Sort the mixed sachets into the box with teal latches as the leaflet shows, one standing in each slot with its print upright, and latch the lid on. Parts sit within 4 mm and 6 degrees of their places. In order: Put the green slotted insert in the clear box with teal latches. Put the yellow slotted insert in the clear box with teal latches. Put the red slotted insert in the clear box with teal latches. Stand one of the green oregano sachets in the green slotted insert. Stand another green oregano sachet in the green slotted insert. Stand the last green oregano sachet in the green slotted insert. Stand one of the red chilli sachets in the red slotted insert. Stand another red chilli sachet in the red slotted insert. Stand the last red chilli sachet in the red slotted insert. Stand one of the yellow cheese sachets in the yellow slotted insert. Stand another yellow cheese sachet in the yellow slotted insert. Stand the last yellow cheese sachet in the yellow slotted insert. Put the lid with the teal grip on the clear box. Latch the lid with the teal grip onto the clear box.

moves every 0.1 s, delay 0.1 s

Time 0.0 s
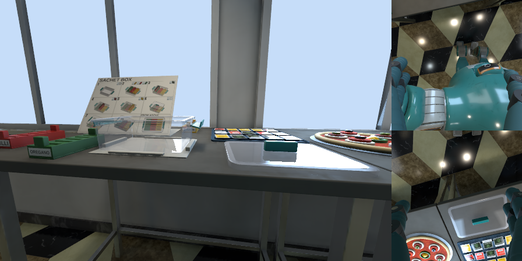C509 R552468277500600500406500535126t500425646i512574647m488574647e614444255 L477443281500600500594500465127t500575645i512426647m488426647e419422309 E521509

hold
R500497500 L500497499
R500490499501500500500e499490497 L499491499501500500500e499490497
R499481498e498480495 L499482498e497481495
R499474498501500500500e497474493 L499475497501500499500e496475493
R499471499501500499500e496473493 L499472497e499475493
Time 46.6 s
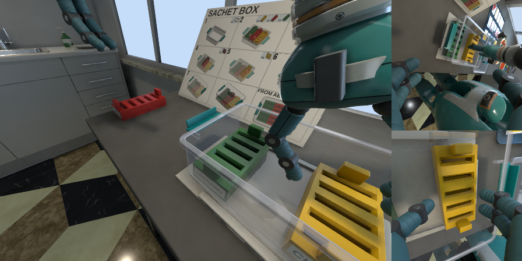C535 R538533276528592471564460435061t500461645i512538646m488538646e589458267 L468493320567568472563427474101t500559646i512442647m488442647e379463281 E515535

R508466507508510505500t500488500i500513500m500513500
R520474509507519503500t500481500i500519500m500519500
R528476511507526502500e528482475
R533476511507530501500
R533475511507531501500
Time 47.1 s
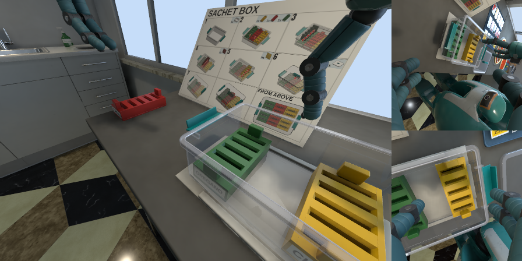C535 R544515282513598483548479415094t500444646i512555647m488555647e601447257 L468493320567568472563427474101t500559646i512442647m488442647e379463281 E515535

R533475511507531501500
R532475511507530501500
R532476511507530501500
R529478510507527501500
R526480509506524501500
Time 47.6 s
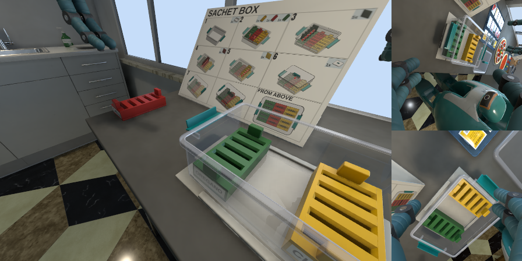C535 R561501288503600491494492401099t500441645i512557647m488557647e614440242 L468493320567568472563427474101t500559646i512442647m488442647e379463281 E515535

R522483508505520501500
R518487506504516500500
R512491504502511500500
R507494503501507500500
R503497502501503500500
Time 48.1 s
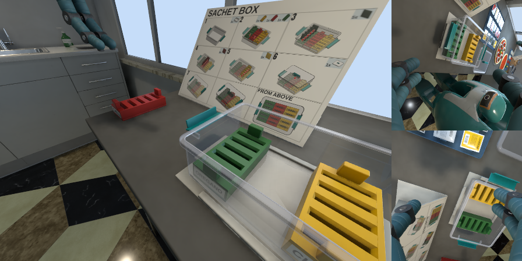C535 R572493292500600499460499408099t500441645i512557647m488557647e618437233 L468493320567568472563427474101t500559646i512442647m488442647e379463281 E515535

hold
hold
hold
L499503503502501502500t500491500i500508500m500509500
L498507507503502504500t500497500i500501500m500502500
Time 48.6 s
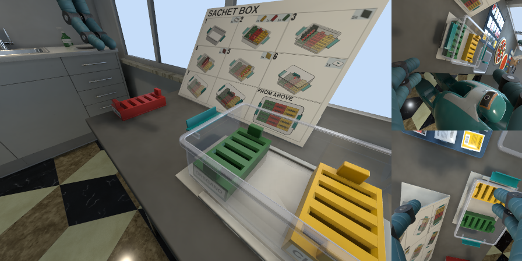C535 R573492292500600500458500409099t500441645i512557647m488557647e618437233 L468493320567568472563427473100t500559646i512442647m488442647e379463281 E515535

L496511511504503506500t500492501i500505501m500506501
L495515516506505509500t500499500i500504500m500505500
L494520521508506512500i500504500m500505500
L493524526510507514500t500499499i500503499m500504499e520499516
L491528529511509516500t500498500i500503500m500502500e522499517
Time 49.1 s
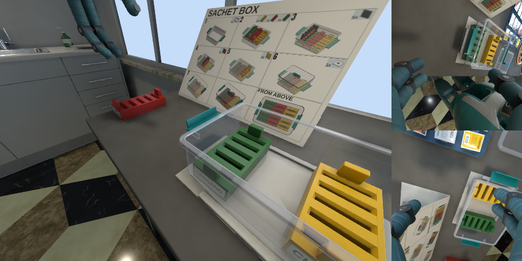C535 R573492292500600500458500409099t500441645i512557647m488557647e618437233 L465501328553581475571441461086t500553646i512449647m488451647e384463286 E515535

L490530531512510518500t500497500i500503500e524500517
L490533532513510519500t500497500i500503500m500503500
L490531533514510518500t500491500i500508500m500508500
L491529529512509517500t500499500i500501500m500502500
L492526525511508515500i500498500m500497500
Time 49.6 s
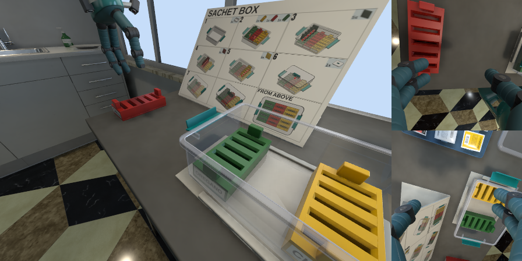C535 R573492292500600500458500409099t500441645i512557647m488557647e618437233 L459517344524596486575473440076t500548646i512454647m488455646e397464295 E515535

L494521521509506512500
L495518517507505510500
L496513512505504507500
L498508507504502504500
L499503503502501502500
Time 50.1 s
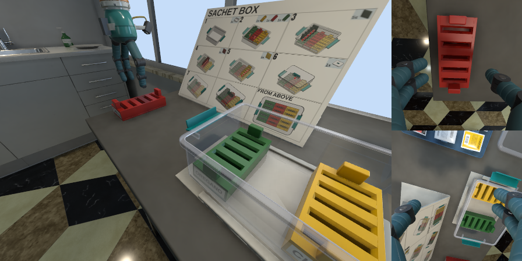C535 R573493292500600500458500409099t500441645i512557647m488557647e618437233 L455528355501600499570498429079t500549646i512453647m488453646e405466299 E515535

hold
hold
L500506499
L500513499
L501518499
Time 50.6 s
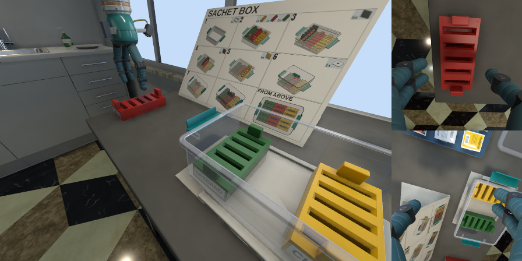C535 R573493292500600500458500409099t500441645i512557647m488557647e618437233 L455530355500600500570500428080t500549646i512453647m488453646e405467299 E515535

L501519500500499500500
L500517500
L500514499
L500512499
L500512499
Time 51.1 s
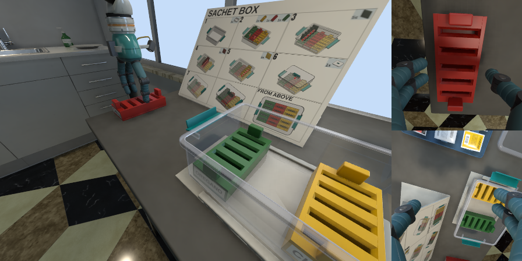C535 R573493292500600500458500409099t500441645i512557647m488557647e618437233 L455538355500600500570500429080t500549646i512453647m488453646e406471299 E515535

L500511500
L500509500t500496500i500504500m500504500
L500505500t500488500i500512500m500512500
Lm500512500
Lt500491500i500510500m500510500
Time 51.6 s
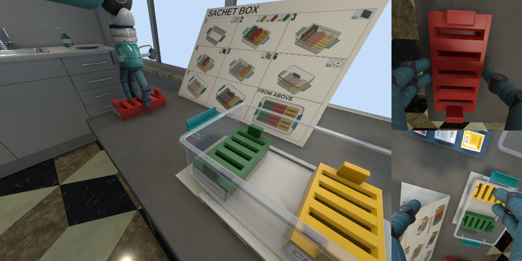C535 R573493292500600500458500409099t500441645i512557647m488557647e618437233 L455543355500600500570500429066t500542646i512459647m488459647e406474299 E515535

Lt500499500i500501500m500501500
Lt500493499i500504500m500504500
Lt500488498i500507499m500507499
Lt500487498i500509499m500509499
Lt500486498i500511499m500511499
Lt500487498
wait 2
L500499500
L500493500
L501485499
L504478496
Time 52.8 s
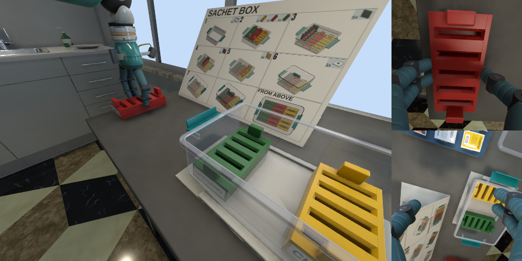C535 R573493292500600500458500409099t500441645i512557647m488557647e618437233 L455541355500600500570500429062t500540646i512461647m488461647e406473299 E515535

L509474491
L519472483
L527472474
L534471468
L538470464
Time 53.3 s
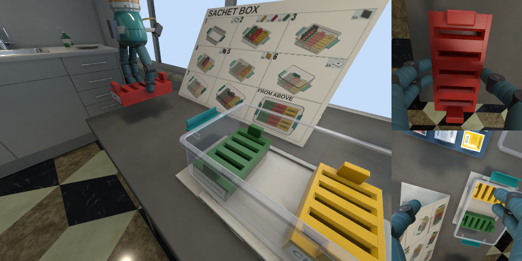C535 R573492292500600500458500409099t500441645i512557647m488557647e618437233 L463529347500600500570500429062t500540646i512461647m488461647e406467299 E515535

L541474461
L542480460
L544488459
L545494457
L546498457e533497508
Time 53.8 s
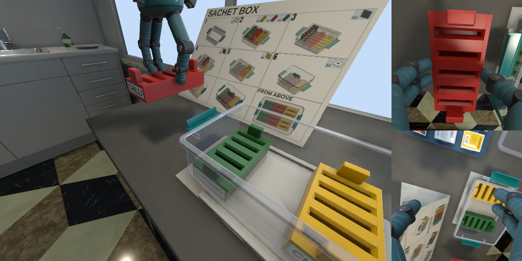C535 R573493292500600500458500409099t500441645i512557647m488557647e618437233 L487517325500600501570501429062t500540646i512461647m488461647e414462303 E515535

L545500457
L544500457
L545500456
L545500456
L544501458
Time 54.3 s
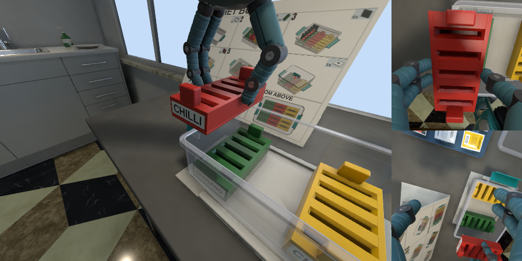C535 R573492292500600500458500409099t500441645i512557647m488557647e618437233 L512516301500600500570501429062t500540646i512461647m488461647e435462306 E515535

L540502462
L534506468
L522516480
L510526491
L502528498
